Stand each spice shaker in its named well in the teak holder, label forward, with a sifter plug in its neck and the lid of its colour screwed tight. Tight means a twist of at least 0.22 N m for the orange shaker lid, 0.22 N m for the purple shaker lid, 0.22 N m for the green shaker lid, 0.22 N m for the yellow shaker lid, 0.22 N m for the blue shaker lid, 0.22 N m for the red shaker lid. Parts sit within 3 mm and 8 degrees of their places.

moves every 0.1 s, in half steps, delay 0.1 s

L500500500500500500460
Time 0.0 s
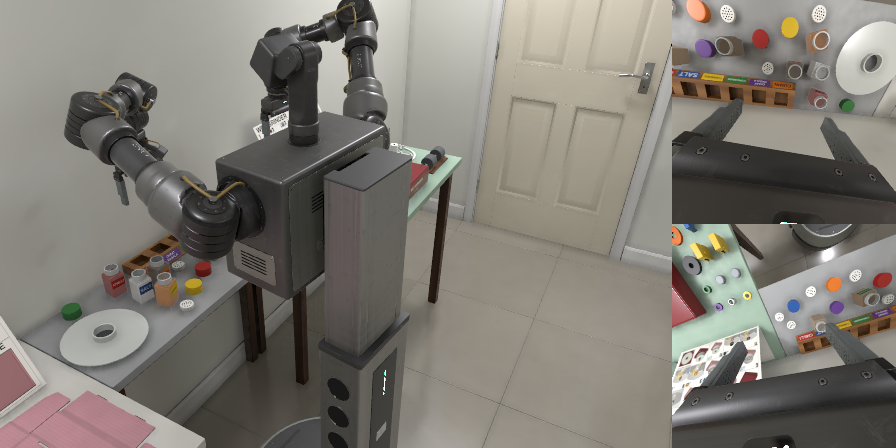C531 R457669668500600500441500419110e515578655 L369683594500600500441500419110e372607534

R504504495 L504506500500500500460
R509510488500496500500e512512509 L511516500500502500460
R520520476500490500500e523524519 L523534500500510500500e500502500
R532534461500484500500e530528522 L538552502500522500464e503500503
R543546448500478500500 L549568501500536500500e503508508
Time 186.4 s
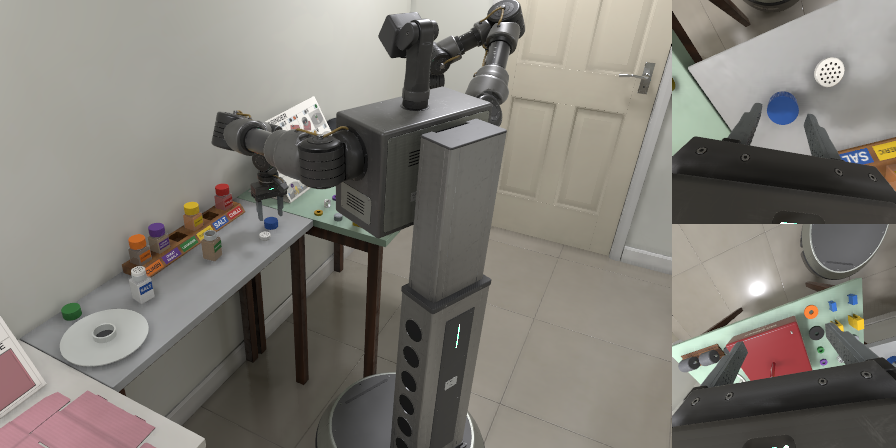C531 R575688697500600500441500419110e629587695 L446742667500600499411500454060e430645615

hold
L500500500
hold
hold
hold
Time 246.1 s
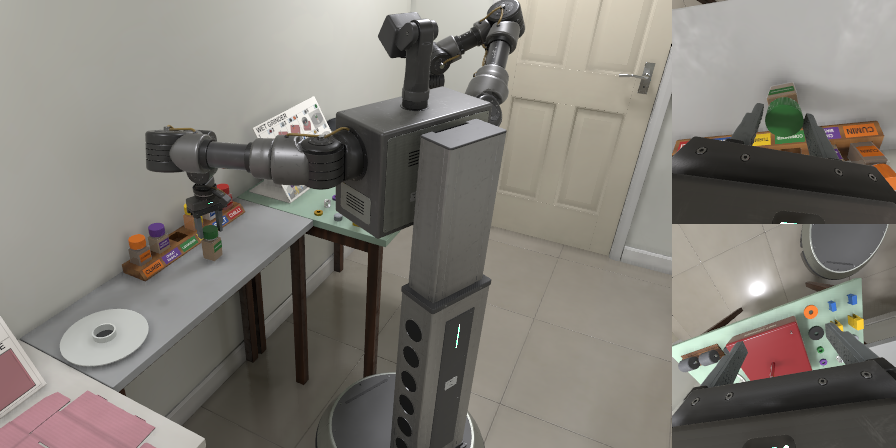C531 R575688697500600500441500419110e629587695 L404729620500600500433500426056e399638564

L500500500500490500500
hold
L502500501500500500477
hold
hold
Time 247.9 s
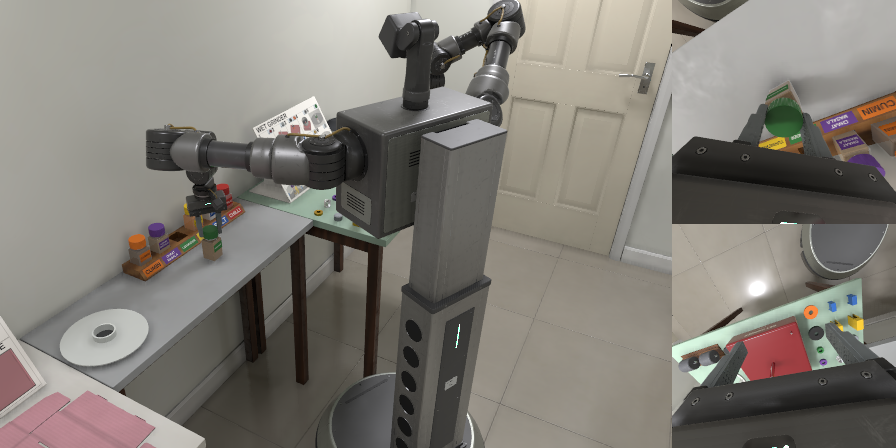C531 R576688697500600500441500419110e629587695 L404729620500600500402500481046e399635565

L500512500500612500500e500490506
L501512498499612502500e502490507
L500512500499612502500e504490512
L501512498500612500500e502490507
L501512498498612499500
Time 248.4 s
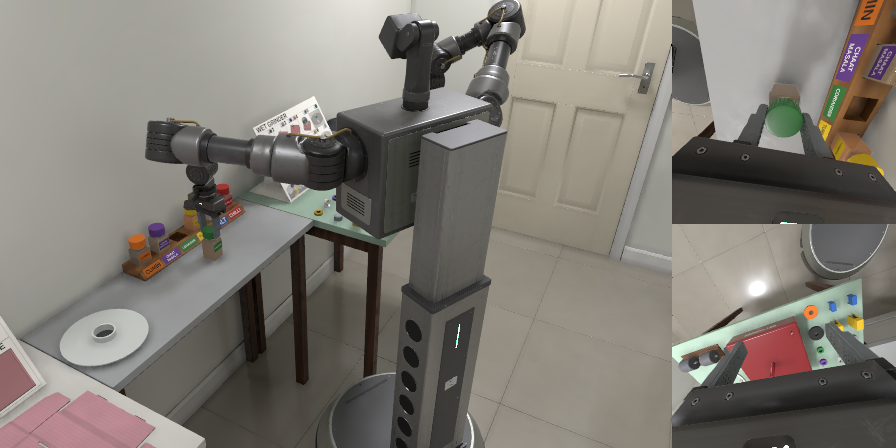C531 R576688697500600500441500419110e629587695 L404729620500600500431500572046e399631566

L501512498500612500500
L501512498500612500500
L501512498500612500500e504486512
L501512498500612500500e502494505
L501512498500612500500e500506500
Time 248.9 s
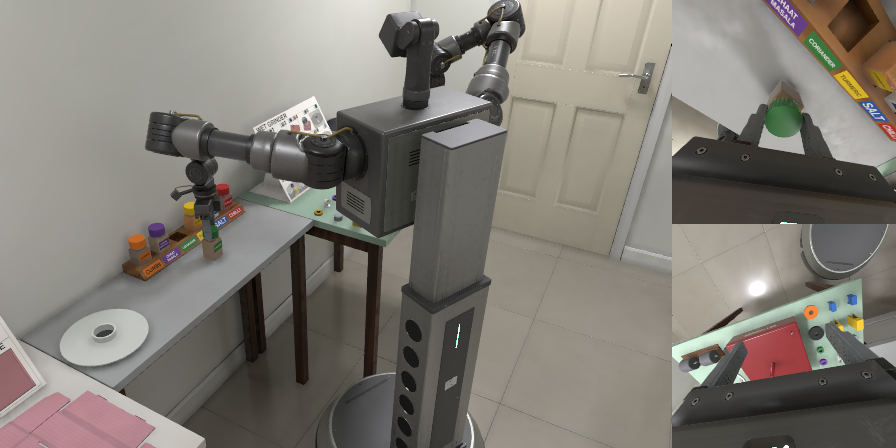C531 R576688697500600500441500419110e629587695 L404730620500600500522500597046e400628568

L501512498500612500500
L501512498500612500500e498506499
L501512496500612500500e500504500
L500512496500612500500e500500500
L500512496500612500500e500508500
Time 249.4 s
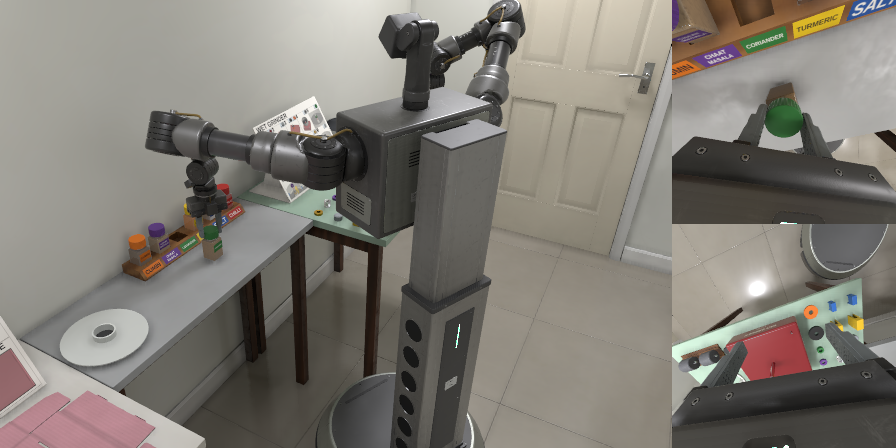C531 R576688697500600500441500419110e629587695 L404730620500600500594500534046e400627568

L500512496498610499500e499506502
L500512496498612499500e499508502
L500512496498612499500e499508502
L500512496498612499500e501506503
L500512496498612499500e500506500
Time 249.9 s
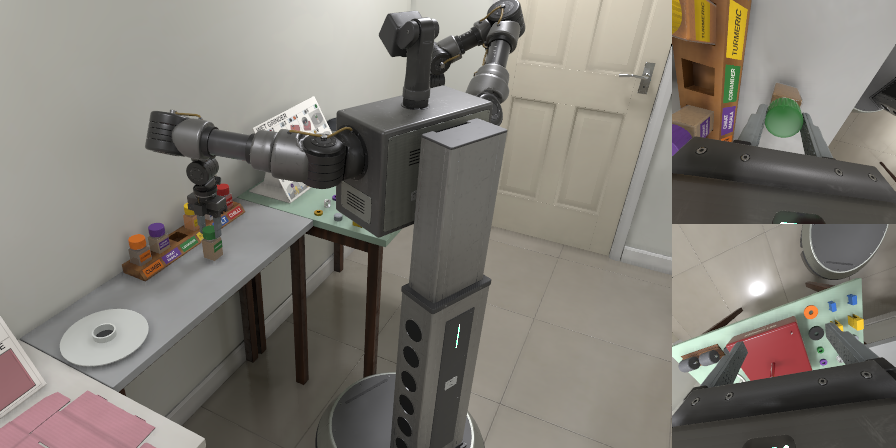C531 R576688697500600500441500419110e629587695 L405730620500600500580500440046e400628568

L500512496500612500500e500508500
L498512495500608500500e500502500
L497510497498594499500
L499508497497574501500
L499506497499542502500
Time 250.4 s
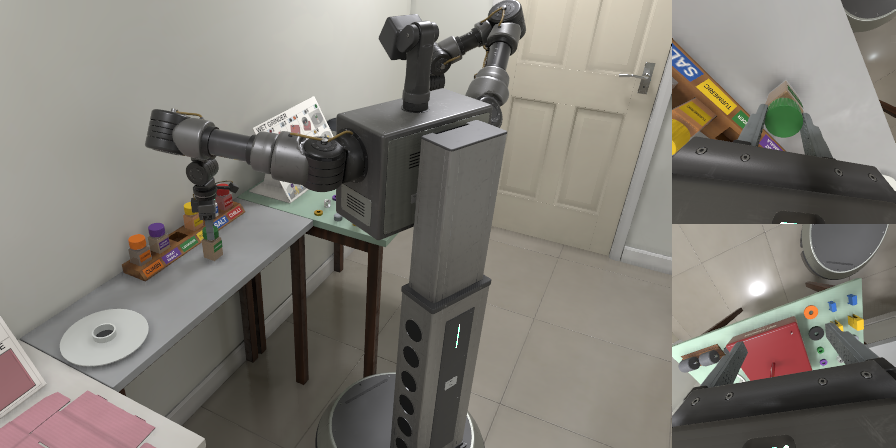C531 R576688697500600500441500419110e629587695 L405730620500600500507500400046e400627569

L497502497500516500500
hold
hold
hold
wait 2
L501498498
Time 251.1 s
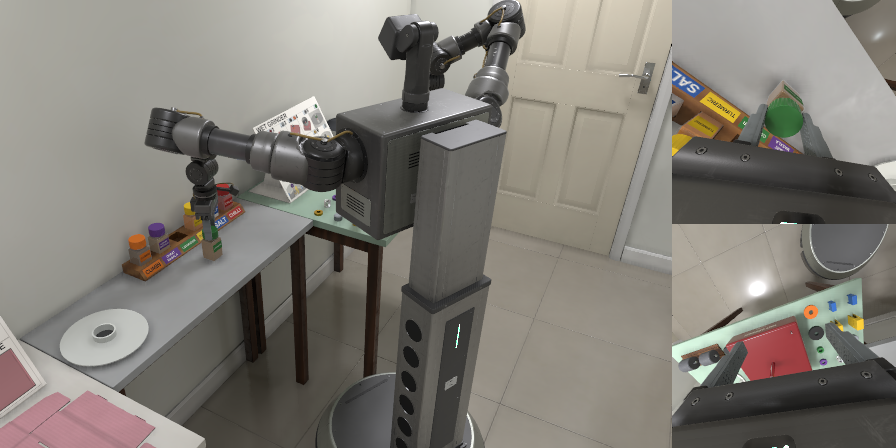C531 R575688697500600500441500419110e629587695 L404730620500600500500500400045e400626569

L501496498500496500500
L500496500500470500500
L499496502500440500500
L499498502500412500500
L500500500500394500500
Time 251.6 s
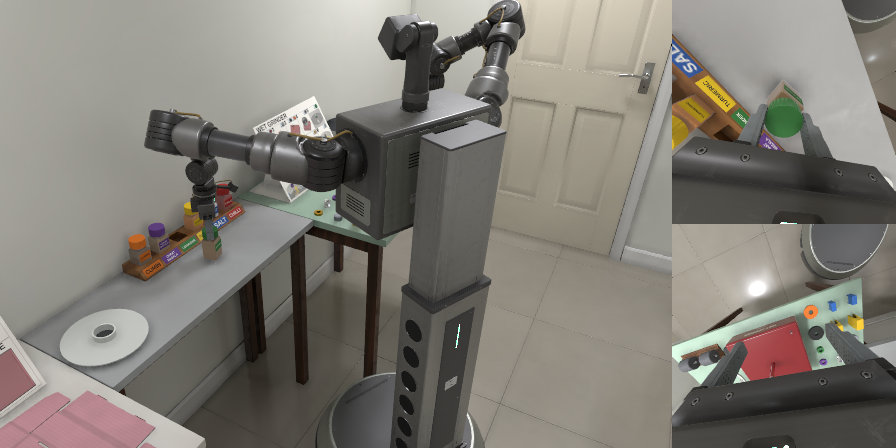C531 R575688697500600500441500419110e629587695 L404729620500600500537500407045e400628568

L502500501500386500500
L500500500500384500500e498514495
L499498502500384500500
L499500502500384500500
L501500498500384500500
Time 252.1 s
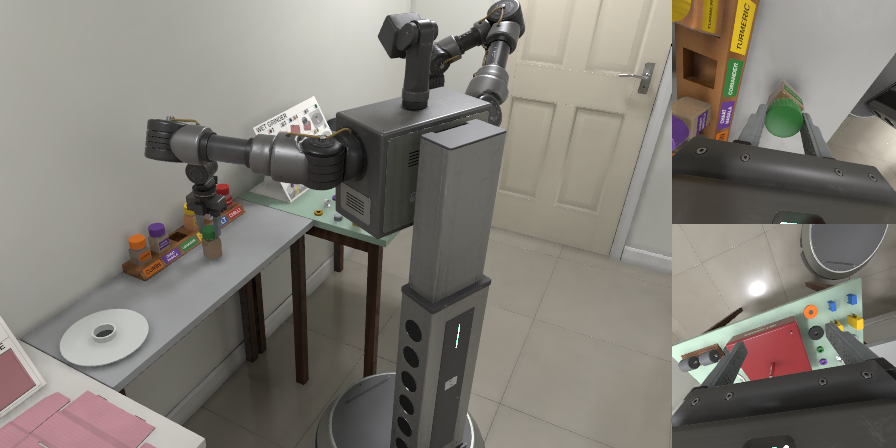C531 R575688697500600500441500419110e629587695 L404729620500600500599500485045e399632566

L500500500500384500500e498510495
L500500500500384500500
L500498500499384502500
L501498498499384502500
L500500500500384500500
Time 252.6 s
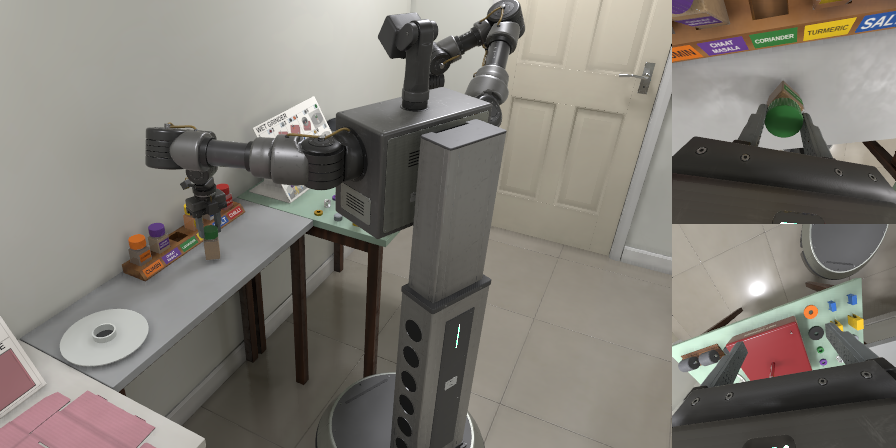C531 R575688697500600500441500419110e629587695 L404729620500600500562500579045e399636565

L498500499500386500500e498512499
L501500498500386500500e499496504
L501500498500400500500
L500502500500420500500e499500502
L500504500500452500500
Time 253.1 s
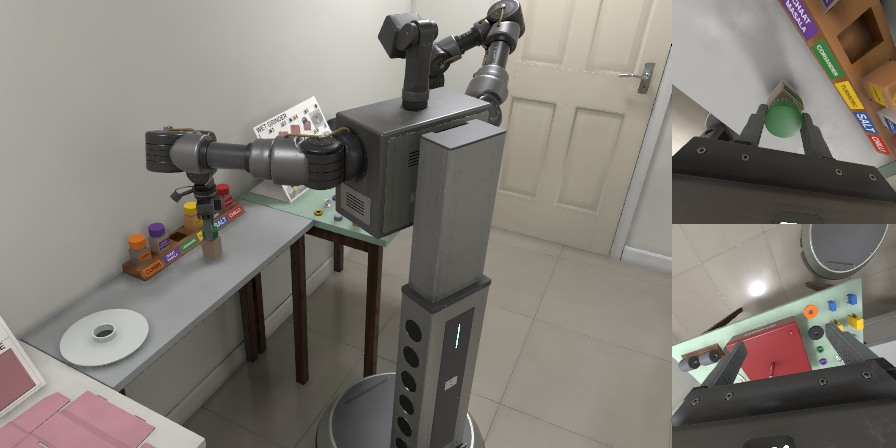C531 R575688697500600500441500419110e629587695 L404730620500600500475500597045e399637564

L500502500500482500514
L500502500500496500510
L500500500500500500500
hold
L500498500501500498500
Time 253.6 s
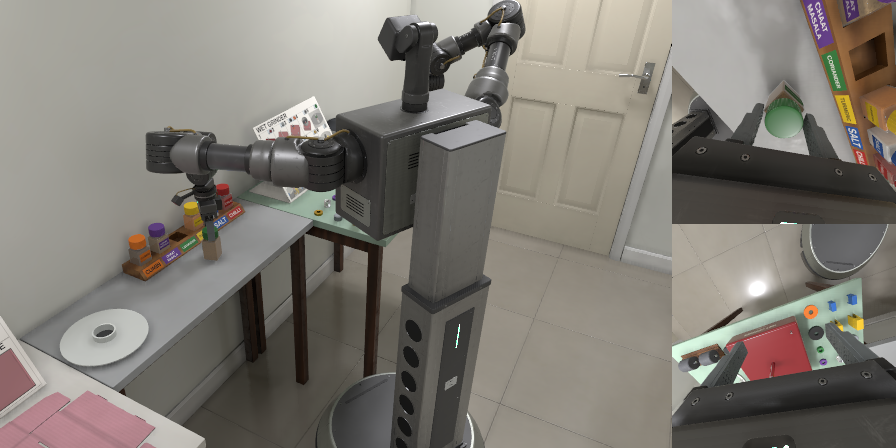C531 R575688697500600500441500419110e629588695 L404730620500600500467500594055e399638564

L502498501503490493500
L502498501507482488500
L500498500508478484500
L501500498508478484500
L501500498504486489500
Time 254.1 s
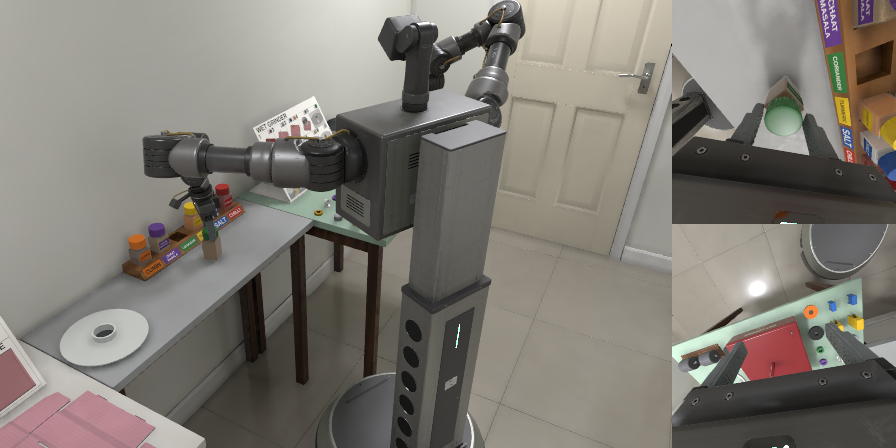C531 R575688697500600500441500419110e629588695 L404730620510599505454500589055e398639559

L502500501502494494500
hold
hold
hold
hold
hold
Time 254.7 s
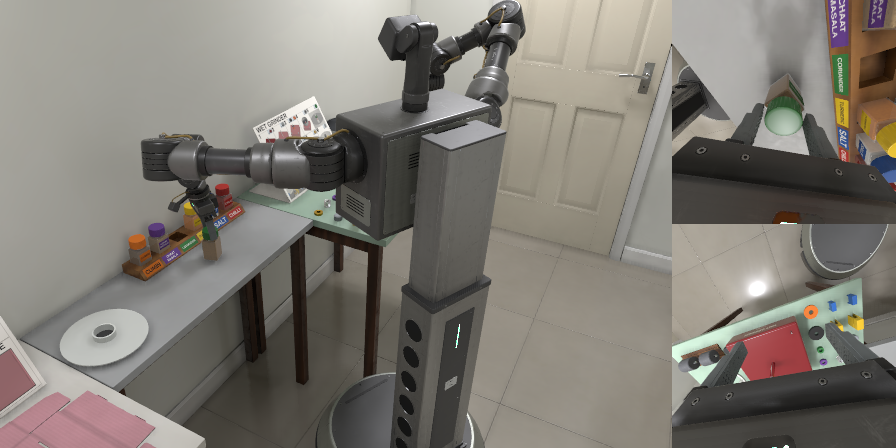C531 R575688697500600500441500419110e629588695 L404730620512599507451500587055e398640558

L500500500500500500477
hold
hold
hold
L500502500
L500508500
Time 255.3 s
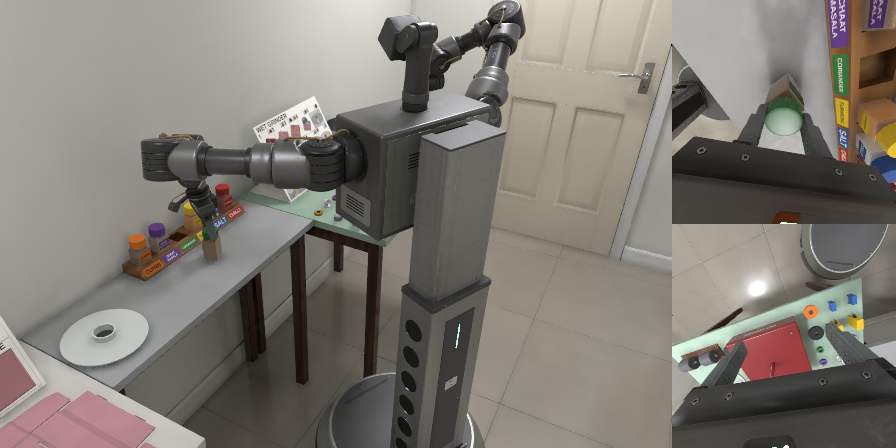C531 R575688697500600500441500419110e629588695 L404730620512599507451500587046e398640558

L500510500500512500500
L501512498500534500500
L501512498500558500500
L501512498500576500500
L501512498500580500500
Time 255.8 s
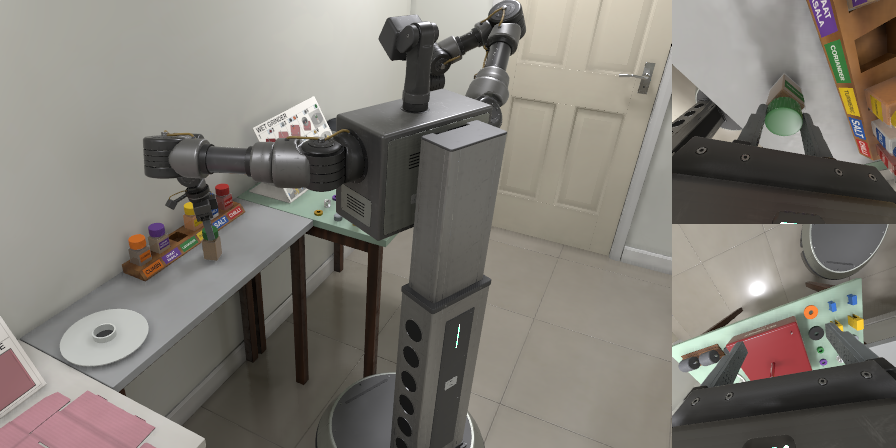C531 R576688697500600500441500419110e629588695 L404730620514599502486500599046e398638562

L499512497500570500500
L496506500500548500500
L490494503500520500500
L481482512500482500500e500486504
L469470518500438500500e496486494
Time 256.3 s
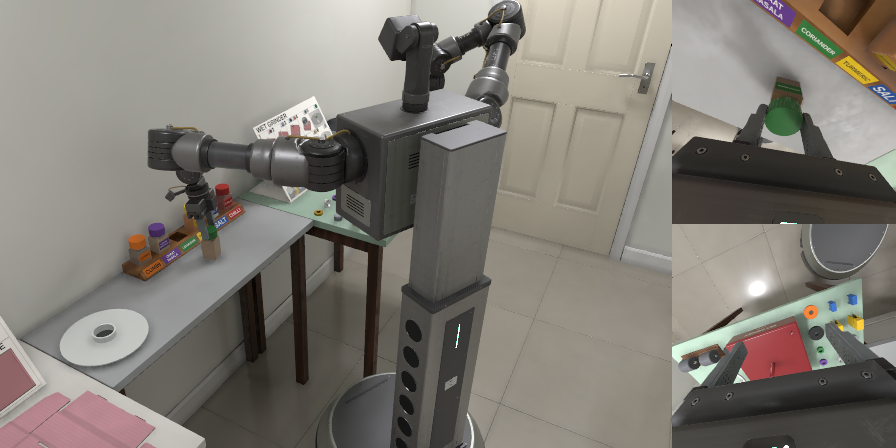C531 R575688697500600500441500419110e629588694 L402729621514599498515500599046e399636566

L465466523500406500500
Re502500501 L464468523499392502500e496490483
L464474523499386502500e495492485
L464478521502386501500e497496486
Re500498500 L467482520500384500500e498504489
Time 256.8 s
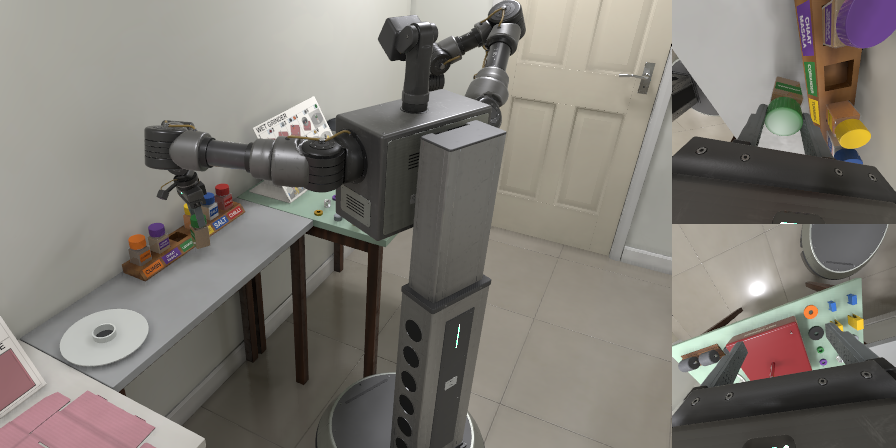C531 R575688697500600500441500419110e629587695 L393721627510599510429500570046e399634563

L467482520500384500500e497504497
Re502504494 L468486516500386500500e501502503
L465480519502386501500e503488510
L464486516500386500500e506486524
L461486519500384500500e507486533
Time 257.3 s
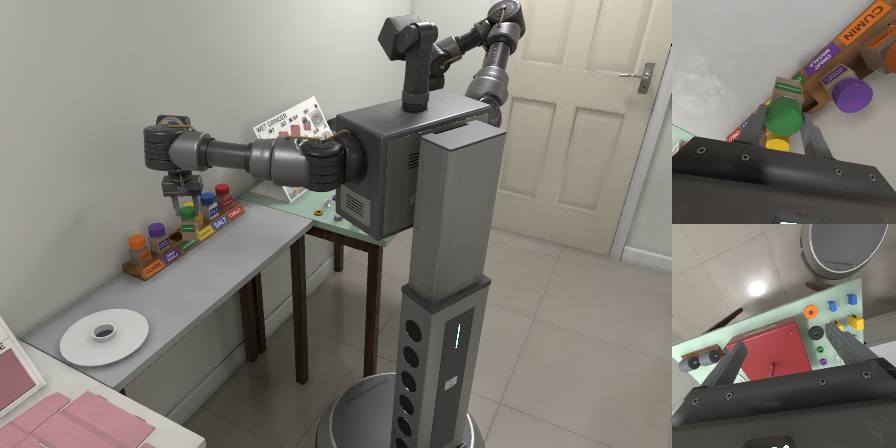C531 R575688697500600500441500419110e629587694 L384717631496599513404500474046e399633565

L461492519500388500500e512484543
L458496520500394500500e514490552
Re501502503 L458496520499414502500e516500553
L468504516499444502500e513510544
L479508509500472500500e508508524
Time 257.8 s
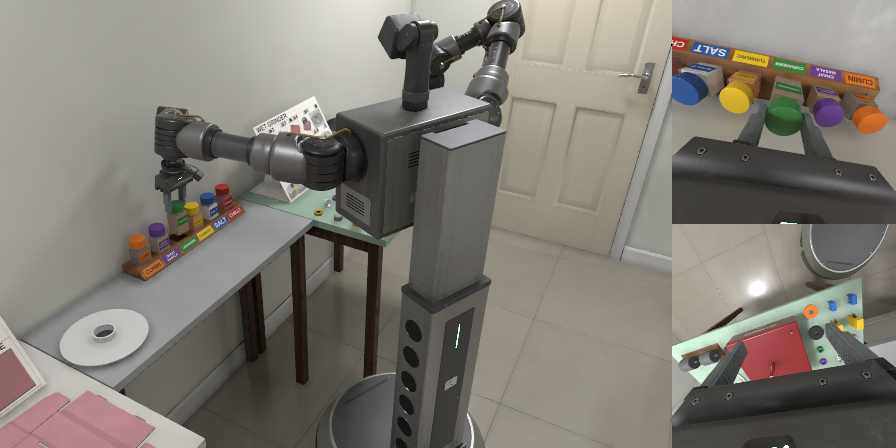C531 R575688697500600500441500419110e629588695 L374717636488599506454500411046e403633577

L490502505502490501500
hold
hold
hold
hold
hold
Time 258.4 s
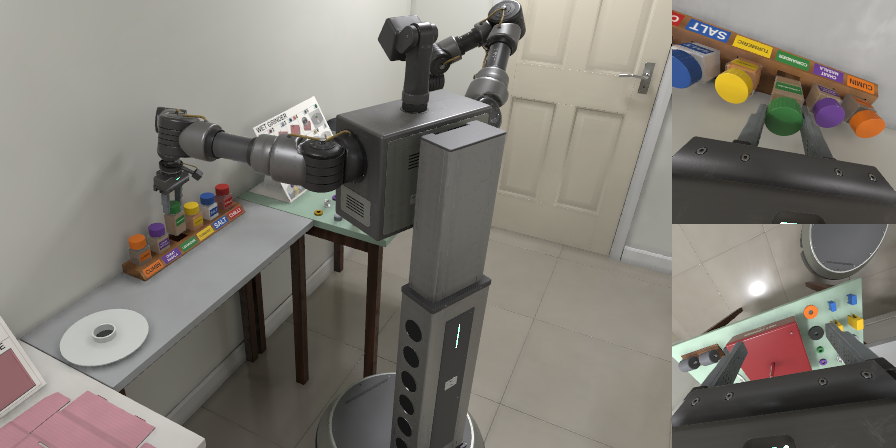C531 R575688697500600500441500419110e629588694 L373717637487599506458500409046e403633578

hold
L503508499500504500500
L503520499498508499500
L502530501498508499500
L501532503
L500530500
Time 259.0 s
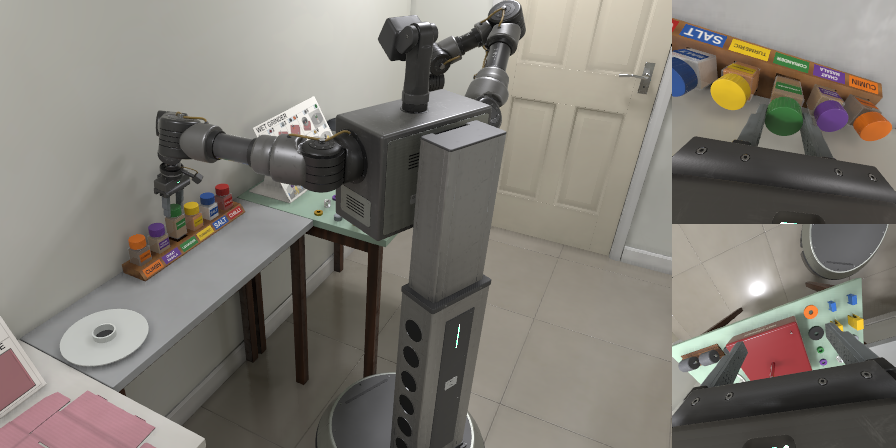C531 R575688697500600500441500419110e629588694 L373722637488599506454500411046e404636579

L501528498
L500524500
L500520500
L500512500
hold
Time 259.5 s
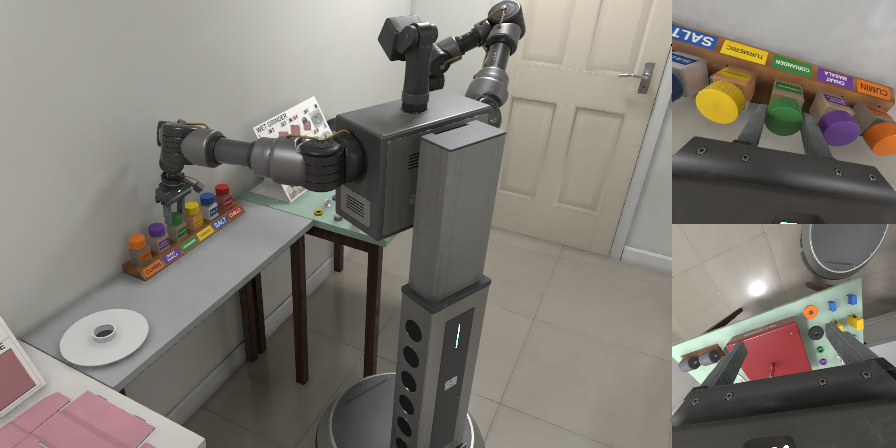C531 R575688697500600500441500419110e629588695 L373727637488599506454500411046e404639580

hold
hold
L502506501500506500500
L502506501500510500500
L500506500501514498500
L500506500501518498500
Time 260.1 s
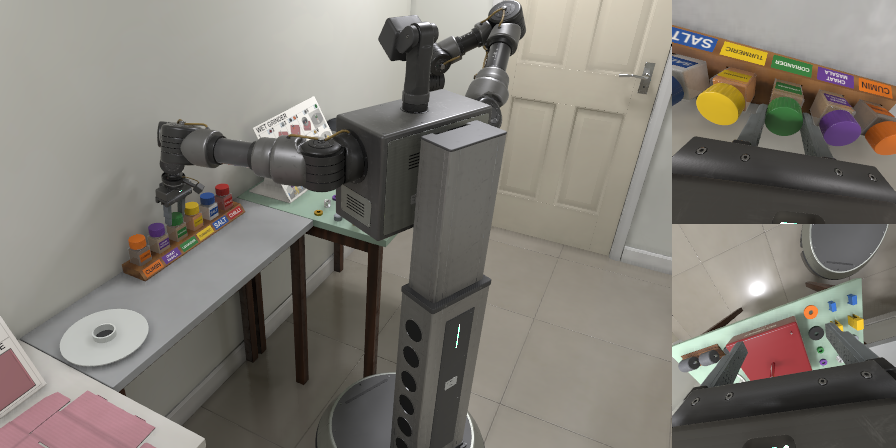C531 R575688697500600500441500419110e629588695 L373727637488599507450500414046e403639579

L500506500500520500500
L502506501500520500500
L502506501500518500500
L502506501500516500500
L500500500500500500500
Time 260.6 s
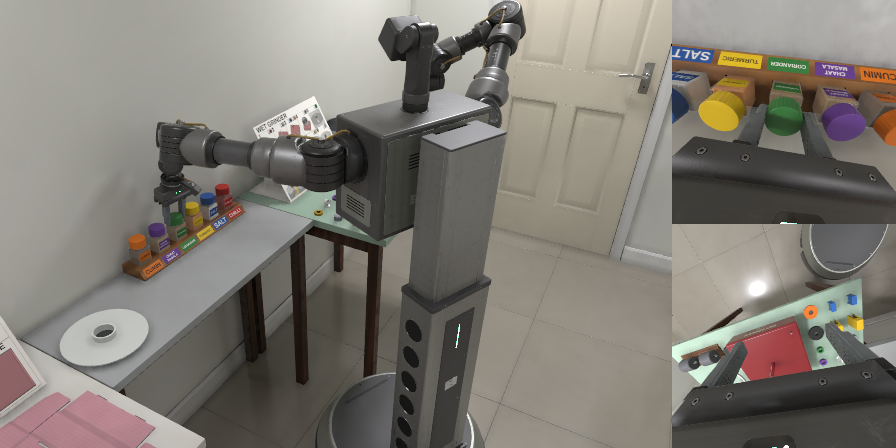C531 R575688697500600500441500419110e629588695 L373727637489599509438500421046e403638578

hold
hold
hold
hold
L500500500500498500515
L500500500500498500514
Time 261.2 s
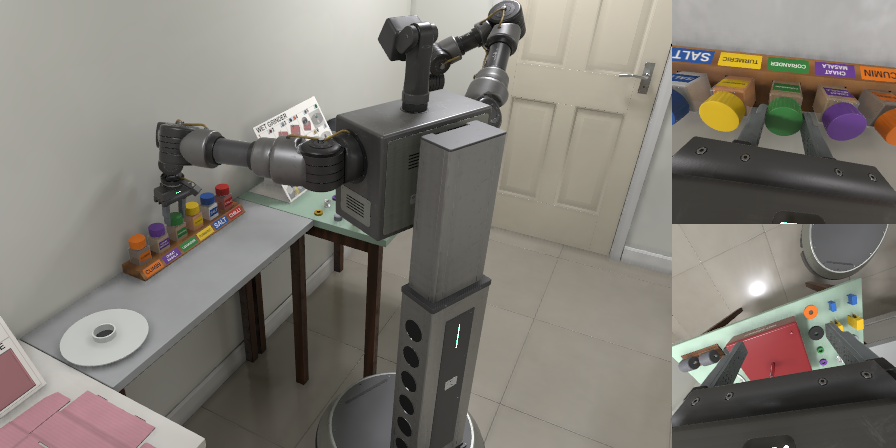C531 R575688697500600500441500419110e629588694 L373727637489599509439500421048e403639578

L500500500500500500500
L500500500
hold
L505492498
L511480493
L530462484500504500500
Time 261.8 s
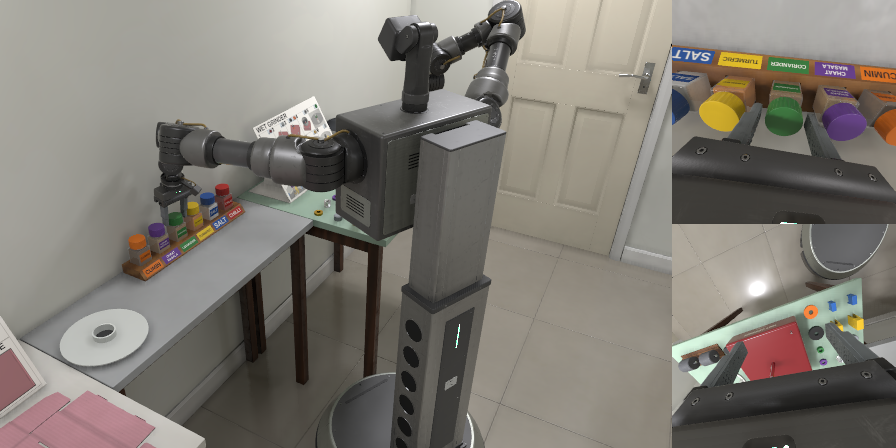C531 R575688697500600500441500419110e629588695 L374726637489599508439500421060e403637577

L551448472500510500500
L566440461500514500500
L576438458500518500500e487452437
L576442458500518500500e494440448
L572448461499514497500e500440461
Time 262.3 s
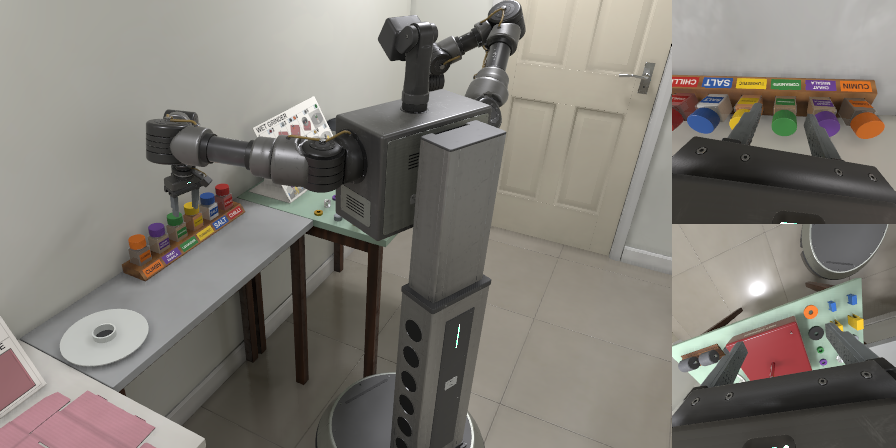C531 R575688697500600500441500419110e629588695 L389713628489599510431500428060e399626562

L556462470499510497500e502456473
L538474478e503468482
L519488488e502484494
Le502492501
hold
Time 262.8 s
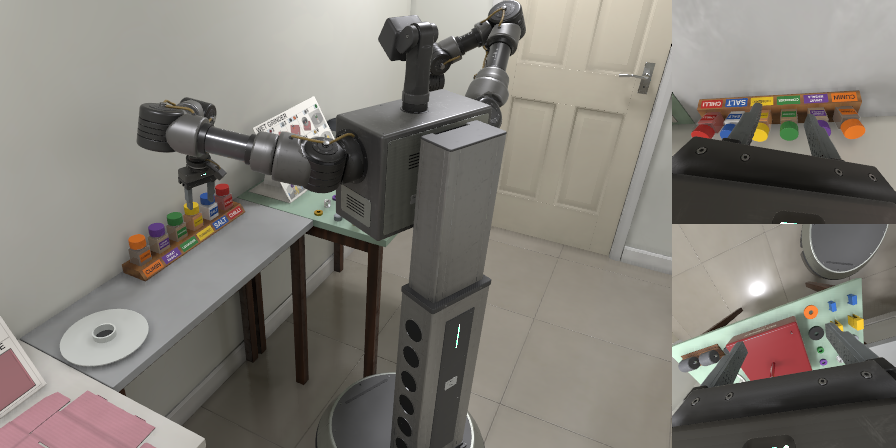C531 R575688697500600500441500419110e629588695 L399705622490599511427500432060e399619558

hold
L500498500
hold
hold
hold
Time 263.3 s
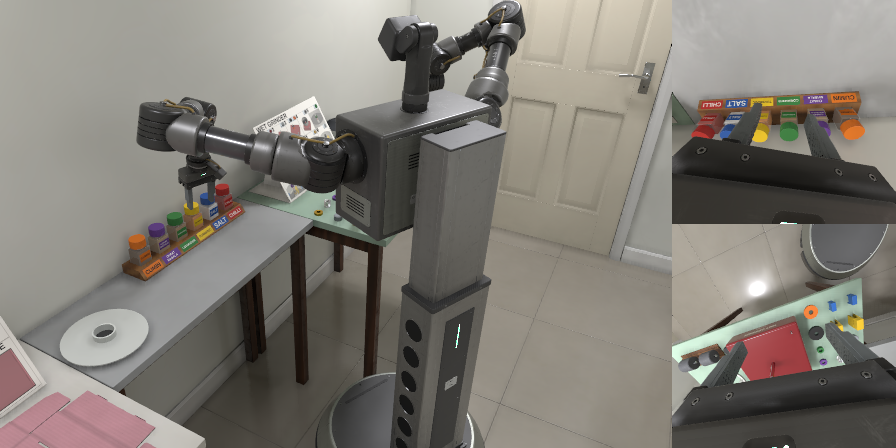C531 R575688697500600500441500419110e629588694 L399705622490599511427500432060e399619558

hold
hold
hold
hold
hold
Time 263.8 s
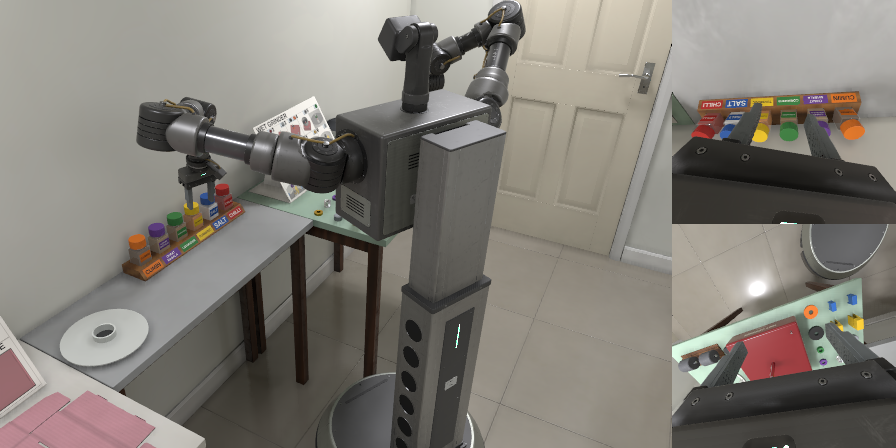C531 R575688697500600500441500419110e629588694 L399705622490599511427500432060e399619558

hold
hold
hold
hold
hold
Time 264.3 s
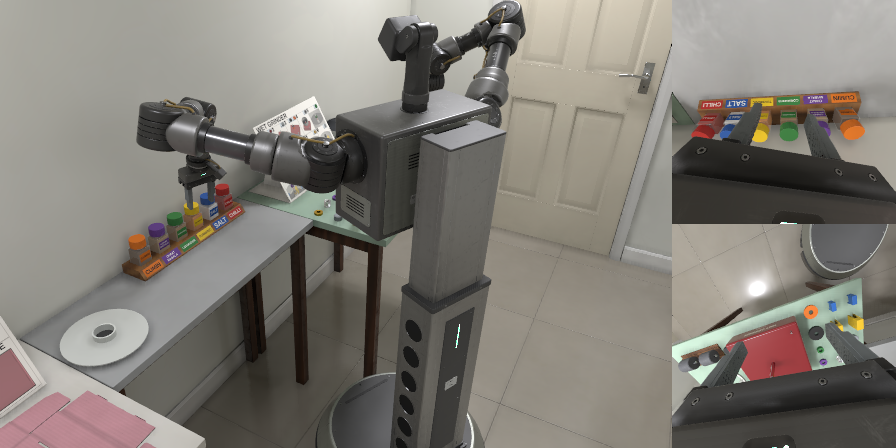C531 R575688697500600500441500419110e629588694 L399705622490599511427500432060e399619558

done
